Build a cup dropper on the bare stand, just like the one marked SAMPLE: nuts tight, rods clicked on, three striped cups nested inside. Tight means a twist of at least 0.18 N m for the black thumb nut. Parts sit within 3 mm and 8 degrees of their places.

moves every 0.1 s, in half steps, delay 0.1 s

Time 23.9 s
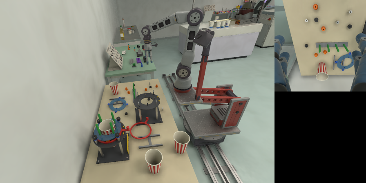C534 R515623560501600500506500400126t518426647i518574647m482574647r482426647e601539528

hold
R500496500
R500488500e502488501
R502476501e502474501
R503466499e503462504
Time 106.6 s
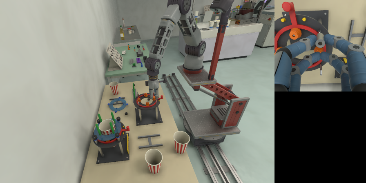C534 R515650447500600500506500400009t518488646i518513646m482506643r482495643e561515488

R498510503
R499512502
R500510500
R498512499
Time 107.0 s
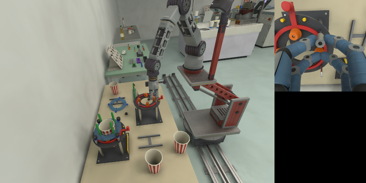C534 R515652447500600500506500400009t518488646i518513646m482506643r482495643e560516487

R498512499
R500510500
R500510500
R500512500
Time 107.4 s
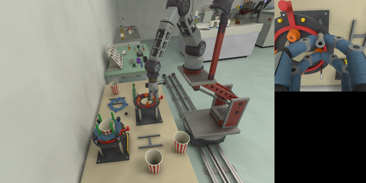C534 R515655447500600500506500400009t518488646i518513646m482506643r482495643e559517486

R500512500
R500510500
R500510500
R500510500
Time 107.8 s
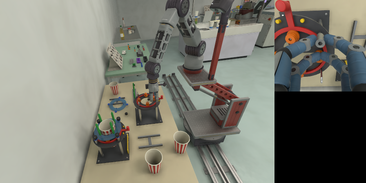C534 R515657447500600500506500400009t518488646i518513646m482506643r482495643e558519485

R500512500
R500512500
R500512500
R500510500
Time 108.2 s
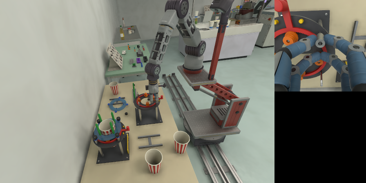C534 R515659447500600500506500400009t518488646i518513646m482506643r482495643e557520484

R500510500
R500510500
R500512500
R500512500
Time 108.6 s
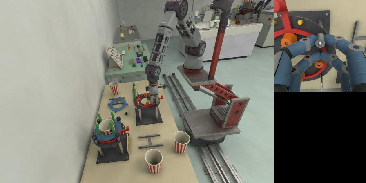C534 R515662447500600500506500400009t518488646i518513646m482506643r482495643e556521483

R500510500
R500510500
R500510500
R500508500
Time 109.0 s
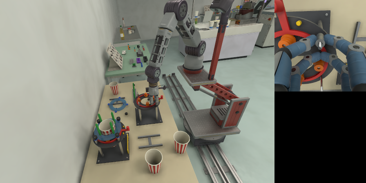C534 R515664447500600500506500400009t518488646i518513646m482506643r482495643e555523482

hold
hold
Rt501512495i499481492m500489495r500511495
R500498500t500505498i500491497m500495498r500505498
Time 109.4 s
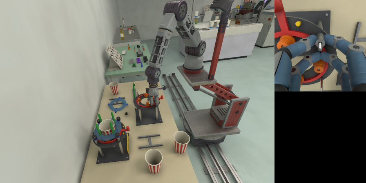C534 R515664447500600500506500400009t518488646i518513646m482506643r482495643e554523482

Rt499500500i500500501m500500501r500499500
Rt500499500i500501500m500501500
hold
Rt500499499i500500499m500501499r500500499
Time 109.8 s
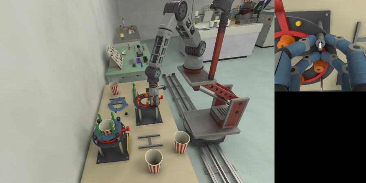C534 R515664447500600500506500400013t518486647i518515647m482507644r482493644e555523482

Rt500498500i500501500m500502500r500499500
Rt500495500i500505500m500507501r500493501
Rt500495500i500506500m500509502r500491502
Ri500504500m500509502r500491502
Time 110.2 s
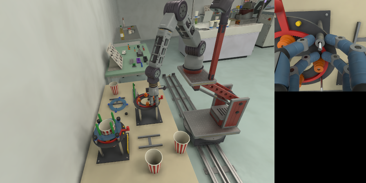C534 R515664447500600500506500400021t518481646i518519647m482513645r482488644e555523482

R500496500t500499500i500501500r500494502
R500476500t500497500i500503500m500507501r500493501
R500450504t500494500i500506500m500508501r500491501
R500426530500504500500
